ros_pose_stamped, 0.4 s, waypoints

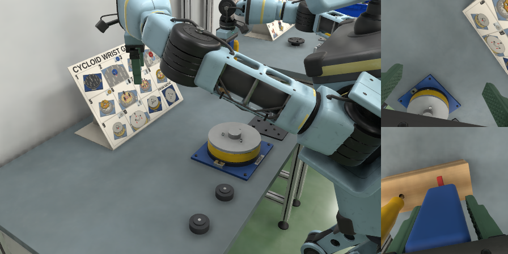R 638 -382 153, 0 -1 -100, -2 100 -1, 57. L 618 188 302, 0 0 -100, 60 -80 0, 110. Base. Camera 12 855 688, 46 -70 -54, -84 -54 0
right_pose: {position: {x: 0.6376, y: -0.3817, z: 0.1533}, orientation: {x: -0.012, y: 1.000, z: -0.003, w: 0.002}}
right_gripper: {position: 0.0569}
left_pose: {position: {x: 0.6182, y: 0.1882, z: 0.3017}, orientation: {x: 0.949, y: 0.315, z: 0.000, w: 0.002}}
left_gripper: {position: 0.1095}
base: {forward: 0.0000, left: 0.0000, turn_left: 0.000}

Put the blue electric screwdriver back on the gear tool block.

right_pose: {position: {x: 0.6371, y: -0.3821, z: 0.1566}, orientation: {x: -0.012, y: 1.000, z: -0.003, w: 0.003}}
right_gripper: {position: 0.0559}
left_pose: {position: {x: 0.6183, y: 0.1881, z: 0.3015}, orientation: {x: 0.949, y: 0.315, z: -0.001, w: 0.002}}
base: {forward: -0.0005, left: -0.0003, turn_left: 0.000}
